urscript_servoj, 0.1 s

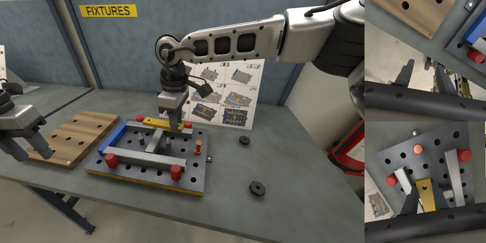R joints 114 14 -108 84 -66 82 -1, 457 -23 128, 0 -1 -100, -92 40 0, 28. L joints 100 73 -85 115 99 -102 -135, 375 322 132, 0 0 -100, 2 -100 0, 46. Torso joints 356. Base. Head -6 37. Camera 127 -8 393, 79 -8 -61, -10 -100 0
servoj([1.9840, 0.2374, -1.8809, 1.4722, -1.1482, 1.4293, -0.0239]) # right
rq_move(190) # right
servoj([1.7400, 1.2658, -1.4852, 2.0030, 1.7222, -1.7755, -2.3645]) # left
rq_move(149) # left
set_torso([0.356])
set_base([0.000, 0.000, 0.0000])
set_head([-0.1000, 0.6499])

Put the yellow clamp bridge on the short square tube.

servoj([1.9422, 0.1569, -1.8706, 1.4138, -1.1647, 1.4098, -0.0902]) # right
rq_move(221) # right
servoj([1.7404, 1.2665, -1.4848, 2.0043, 1.7231, -1.7754, -2.3636]) # left
